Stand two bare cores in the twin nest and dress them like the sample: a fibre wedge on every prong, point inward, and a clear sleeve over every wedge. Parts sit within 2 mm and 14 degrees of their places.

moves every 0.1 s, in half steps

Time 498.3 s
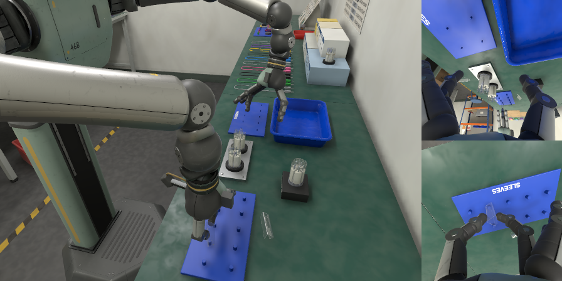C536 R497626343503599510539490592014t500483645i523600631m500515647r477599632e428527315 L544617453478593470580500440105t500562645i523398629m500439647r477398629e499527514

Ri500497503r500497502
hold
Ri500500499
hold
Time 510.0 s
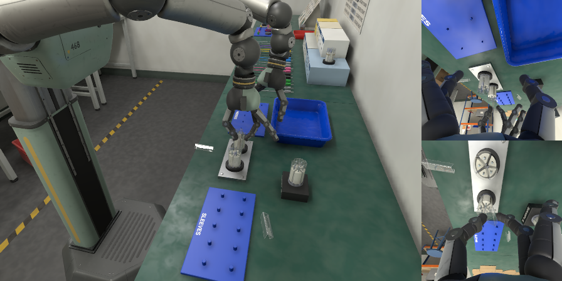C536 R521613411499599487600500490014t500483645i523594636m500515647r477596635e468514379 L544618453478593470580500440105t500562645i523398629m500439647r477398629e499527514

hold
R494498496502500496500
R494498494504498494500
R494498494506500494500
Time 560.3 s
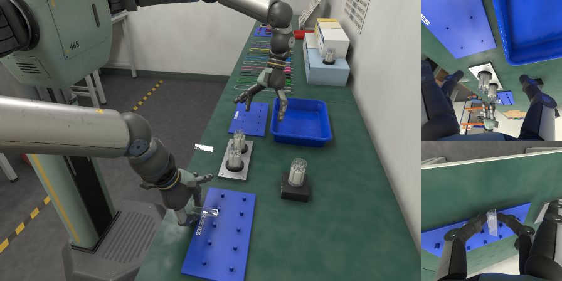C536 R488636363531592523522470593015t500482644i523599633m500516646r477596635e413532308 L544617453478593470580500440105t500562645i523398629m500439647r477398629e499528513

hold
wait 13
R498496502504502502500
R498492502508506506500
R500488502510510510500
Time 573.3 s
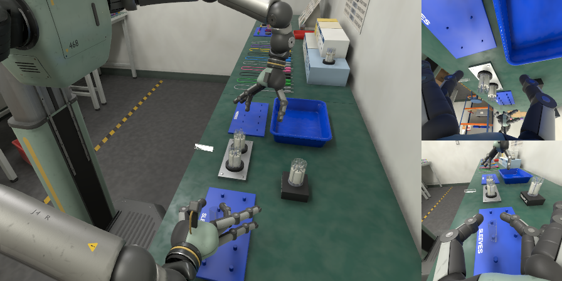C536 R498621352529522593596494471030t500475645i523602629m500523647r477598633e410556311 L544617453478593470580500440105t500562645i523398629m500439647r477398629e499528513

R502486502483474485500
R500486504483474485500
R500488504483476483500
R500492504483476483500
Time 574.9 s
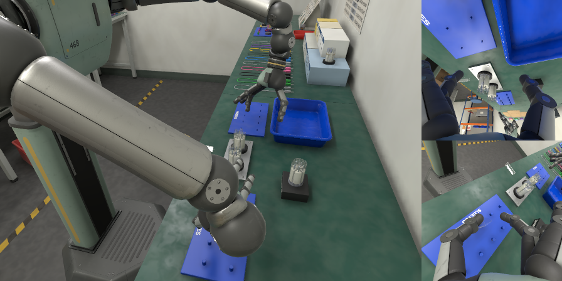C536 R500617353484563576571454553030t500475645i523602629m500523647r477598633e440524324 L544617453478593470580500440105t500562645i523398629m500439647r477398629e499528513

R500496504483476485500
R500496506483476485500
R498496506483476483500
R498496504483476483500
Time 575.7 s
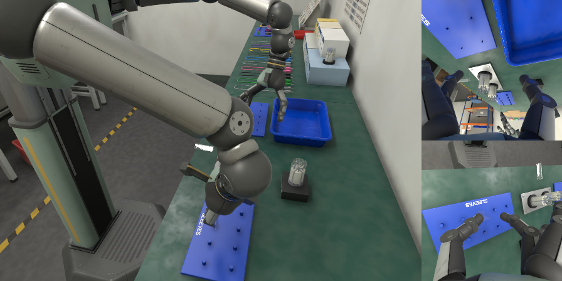C536 R500617353479582552537457583030t500475645i523602629m500523647r477598633e444513330 L544618453478593470580500440105t500562645i523398629m500439647r477398629e499528514

R498498506483476483500
R498500504483474483500e502490506
R498500502483476485500
R498498504483476485500e498496500
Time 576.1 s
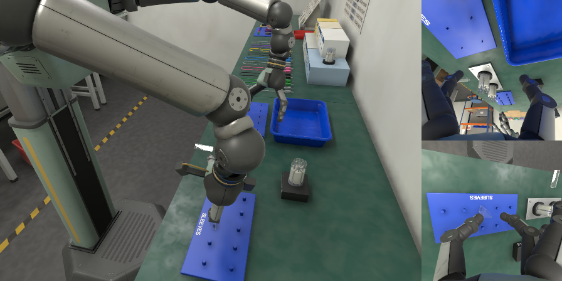C536 R500618354482591536512466593030t500475645i523602629m500523647r477598633e444510331 L544617453478593470580500440105t500562645i523398629m500439647r477398629e499528514

R498498504485476483500
R496500504485476485500e496500496
R498500504483476485500e498502496
R498500506483476483500e496504494
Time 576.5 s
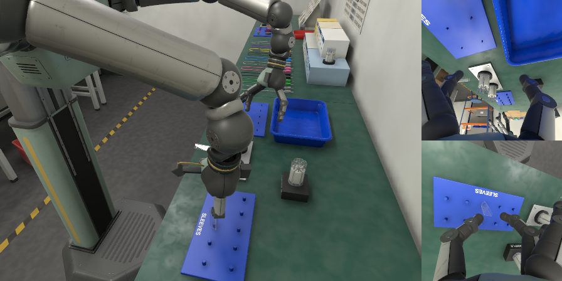C536 R500618354488597522491477597030t500475645i523602629m500523647r477598633e441509329 L544617453478593470580500440105t500562645i523398629m500439647r477398629e499528514

R496500504485476485500e494504492
R496498504488480486500
R498498504490486490500e498506496
R498498502
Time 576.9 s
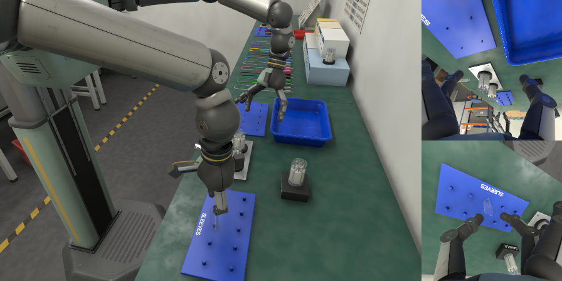C536 R500618355496599511474488596030t500475645i523602629m500523647r477598633e439509327 L544617453478593470580500440105t500562645i523398629m500439647r477398629e499528513

hold
hold
hold
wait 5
R498500500
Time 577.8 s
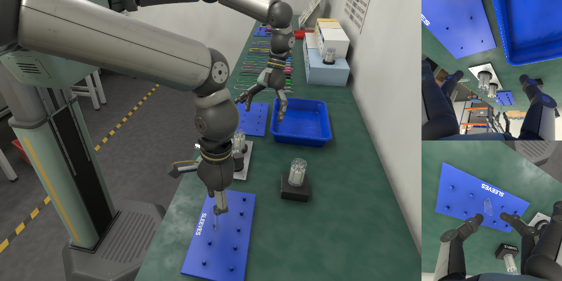C536 R500618355496599511474488596030t500475645i523602629m500523647r477598633e439510327 L544617453478593470580500440105t500562645i523398629m500439647r477398629e499528514

hold
hold
R498498500
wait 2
R496506498
R494516498498500498500e502520496
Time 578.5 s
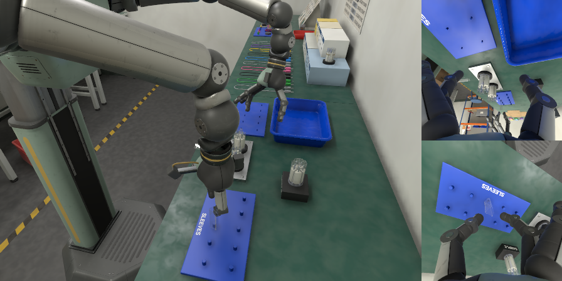C536 R500619354496599511474488596030t500475645i523602629m500523647r477598633e439510326 L544617453478593470580500440105t500562645i523398629m500439647r477398629e499528514

R496518498
R498514498e504524498
R498512500
R498512500e506522498
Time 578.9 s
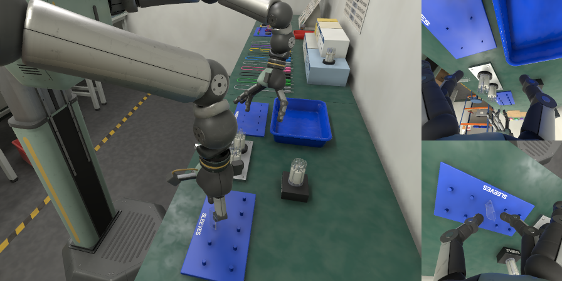C536 R500623354496599510474489596030t500475645i523602629m500523647r477598633e439515325 L544618453478593470580500440105t500562645i523398629m500439647r477398629e499528514

R500512502
R498512502e506520500
R498506500
hold
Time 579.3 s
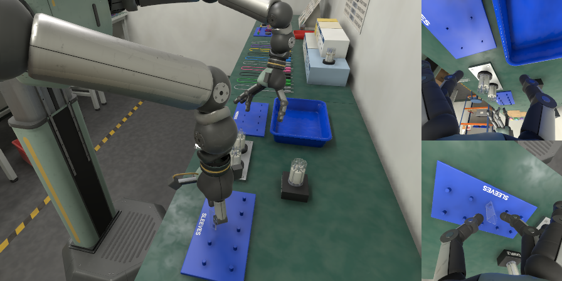C536 R500625354496599510474489596030t500475645i523602629m500523647r477598633e439518324 L544618453478593470580500440105t500562645i523398629m500439647r477398629e499528513

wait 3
R498498502
R496498502
hold
hold
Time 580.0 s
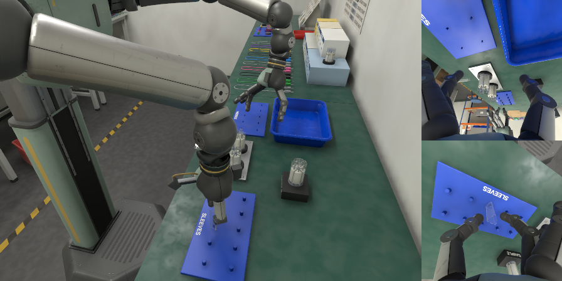C536 R500625354496599510474489596030t500475645i523602629m500523647r477598633e439518324 L544617453478593470580500440105t500562645i523398629m500439647r477398629e499528513

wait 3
Rt500503500m500496500
Rt500505500m500495500
Rm500495500
Rt500505500m500495500
Rt500505500m500495500
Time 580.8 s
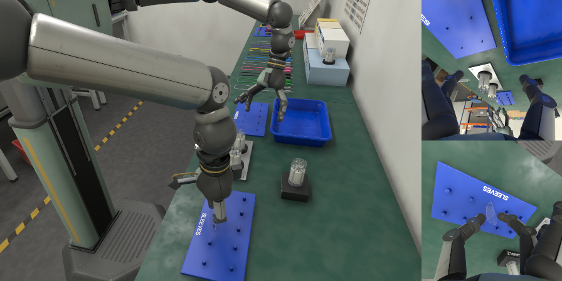C536 R500625354496599510474489596020t500480645i523602629m500518647r477598633e439518324 L544617453478593470580500440105t500562645i523398629m500439647r477398629e499528513

Rt500505500m500495500
Rt500505500m500494500
Rt500501500i500500501m500496499
Rt500501499i500497503m500496498r500502498
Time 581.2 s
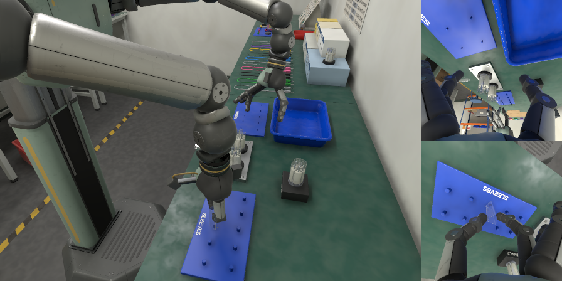C536 R500625354496599510474489596015t500482645i523603629m500515647r477598633e439518324 L544617453478593470580500440105t500562645i523398629m500439647r477398629e499528513

Ri500496504r500501499
Ri500494505
Ri500497503m500498499
hold
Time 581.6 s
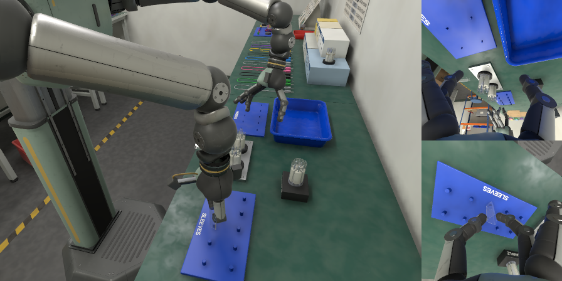C536 R500625354496599510474489596015t500482645i523598634m500515647r477596635e439518324 L544617453478593470580500440105t500562645i523398629m500439647r477398629e499528513

Ri500499501r500502498
Ri500499500m500497499
Ri500501499
hold
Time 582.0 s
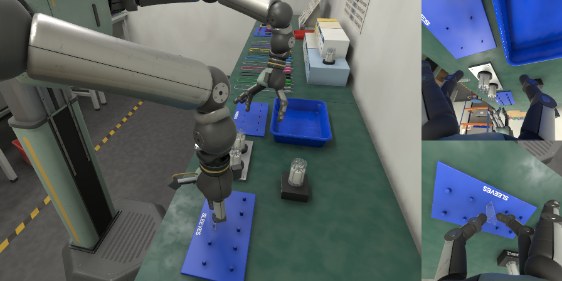C536 R500625354496599510474489596015t500482645i523595635m500515647r477594636e439518324 L544617453478593470580500440105t500562645i523398629m500439647r477398629e499528513

hold
R498496502
R498494502
R498490502
R498488502
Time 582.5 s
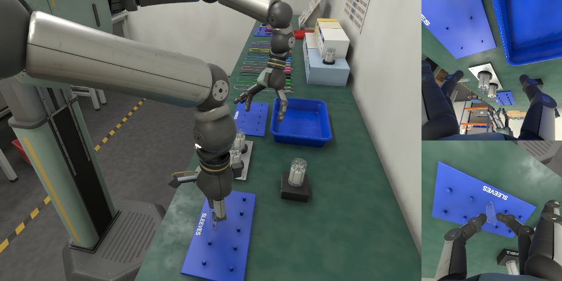C536 R500624354496599510474489596015t500482645i523596635m500515647r477594636e439517324 L544617453478593470580500440105t500562645i523398629m500439647r477398629e499528513

R498488502
R498488502
R498488500
R498486500
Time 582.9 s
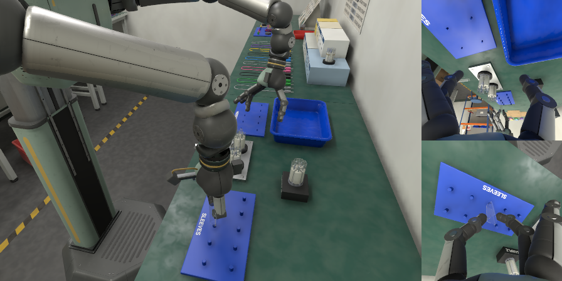C536 R500622354496599510474489596015t500482645i523596635m500515647r477594636e438516324 L544617453478593470580500440105t500562645i523398629m500439647r477398629e499528513

R496482500
R496478500
R498476502
R498476502
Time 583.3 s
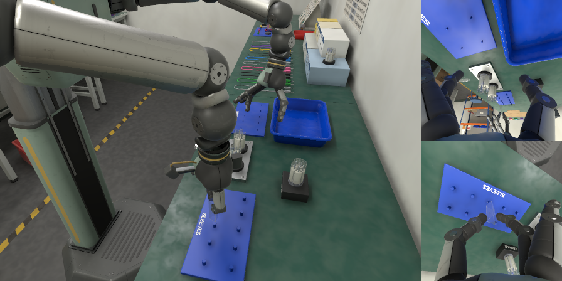C536 R500617354496599510474489596015t500482645i523596635m500515647r477594636e437514323 L544617453478593470580500440105t500562645i523398629m500439647r477398629e499528513

R498470502
R498466502
R498464504
R500464506
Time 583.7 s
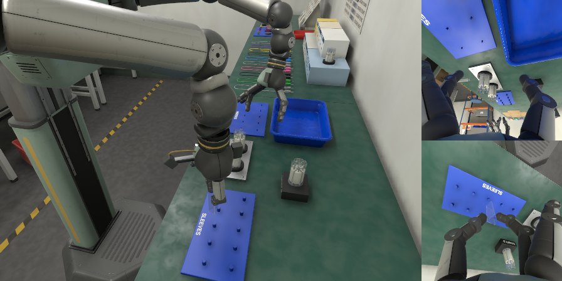C536 R500610354496599510474489596015t500482645i523596635m500515647r477594636e436511323 L544617453478593470580500440105t500562645i523398629m500439647r477398629e499528513

R502466512500502500500
R505470518500504502500
R507476528498508502500
R511482540496510502500
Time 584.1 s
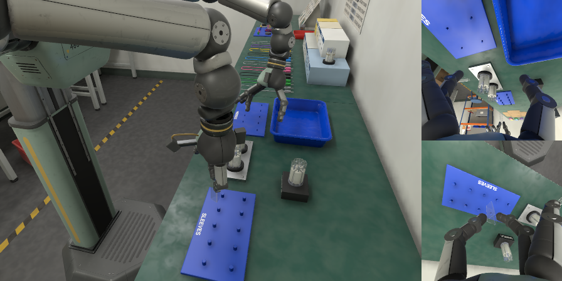C536 R502605359496599510478490597015t500482645i523596635m500515647r477594636e437509325 L544617453478593470580500440105t500562645i523398629m500439647r477398629e499528513

R512492550496514502500e533492533
R512498552496516502500
R514498554496516502500
R516498555496516502500
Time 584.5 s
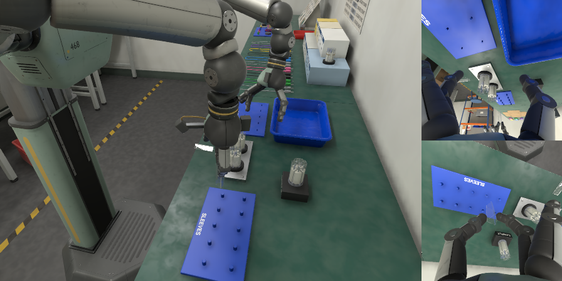C536 R504604369495600507489492599015t500482645i523596635m500515647r477594636e444507332 L544617453478593470580500440105t500562645i523398629m500439647r477398629e499528514

R516498559496518502500
R518498559496518502500
R518498555496516502500
R518498551496516504500
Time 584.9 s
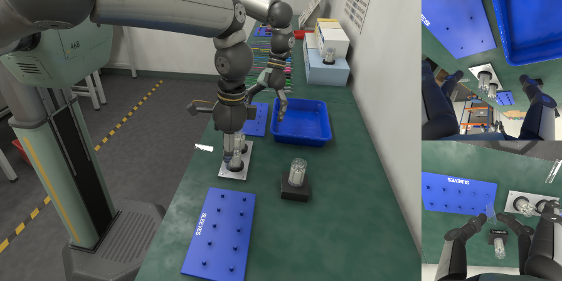C536 R509604383494600504503496600015t500482645i523596635m500515647r477594636e452509341 L544618453478593470580500440105t500562645i523398629m500439647r477398629e499528514

R518498553496518502500e536498555
R516500555496518502500e534488563
R514500556496516502500
R514500558496516502500
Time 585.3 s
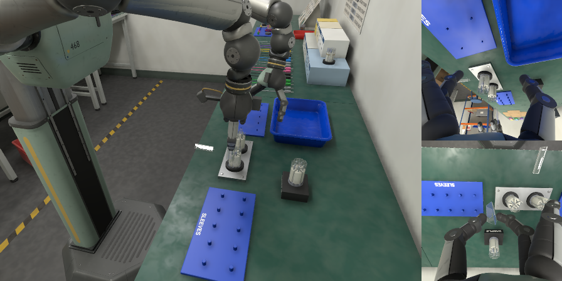C536 R513604395492600502517499599015t500482645i523596635m500515647r477594636e459507353 L544618453478593470580500440105t500562645i523398629m500439647r477398629e499528514

R514498556496518502500
R514498554498518502500e524498563
R516496551498516502500
R516494547496514502500e520498567
